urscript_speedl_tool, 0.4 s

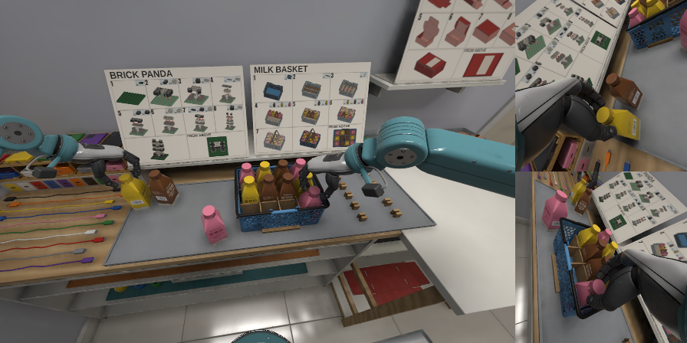R 157 365 304, 0 100 -1, -76 0 65, 36, tips 16 21 125, 22 72 125, 4 73 125. L -399 372 360, 0 100 0, -59 0 -81, 47, tips 15 -16 124, 21 -78 125, 4 -78 125. Camera 514, 0 69 72, 100 0 0

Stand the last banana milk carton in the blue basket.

speedl(in_tool([0.000, 0.000, -0.009, 0.00, 0.00, 0.00]), a=5) # right
rq_move(139) # right
set_thumb([-0.003, 0.002, 0.001]) # right
set_index([0.000, 0.000, 0.000]) # right
set_middle([0.000, 0.000, 0.000]) # right
speedl(in_tool([0.000, 0.000, 0.000, 0.00, 0.00, 0.00]), a=5) # left
rq_move(131) # left
set_thumb([0.000, 0.000, 0.000]) # left
set_index([0.000, 0.000, 0.000]) # left
set_middle([0.000, 0.000, 0.000]) # left
